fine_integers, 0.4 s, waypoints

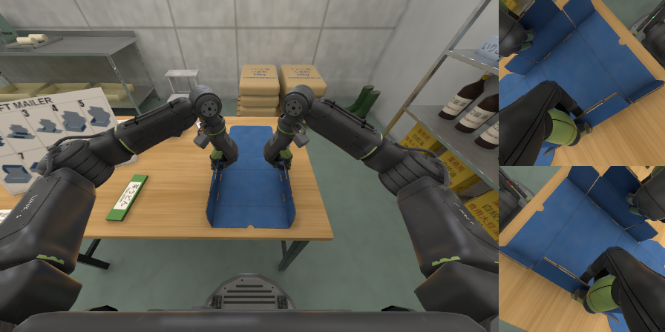R 460 -116 118, -1 -47 -88, 1 88 -47, 0, tips 16 37 124, 17 48 123, 7 46 63, -10 43 56, -22 42 51. L 459 107 118, 0 48 -88, 0 88 48, 0, tips 15 -37 125, 17 -48 124, 6 -47 64, -10 -43 56, -22 -42 51. Base. Head 0 49. Camera 99 0 537, 66 0 -75, 0 -100 0
45975,-11618,11800,-221,-30400,7660,0,1562,3667,12418,1740,4752,12329,660,4635,6319,-973,4257,5613,-2191,4187,5103,45887,10710,11761,21,30392,7774,0,1547,-3687,12475,1736,-4768,12408,634,-4675,6373,-1010,-4323,5586,-2185,-4169,5067,0,0,0,5,8508

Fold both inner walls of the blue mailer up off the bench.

45953,-17872,10319,-203,-31218,2405,0,2232,7966,9822,2446,1757,10234,667,4534,6286,-979,4268,5583,-2160,4191,5108,45895,16932,10095,184,31374,2533,0,2070,-8103,9820,2427,-1561,10206,647,-4481,6361,-1022,-4348,5569,-2146,-4169,5065,-10,-75,-6,86,8476
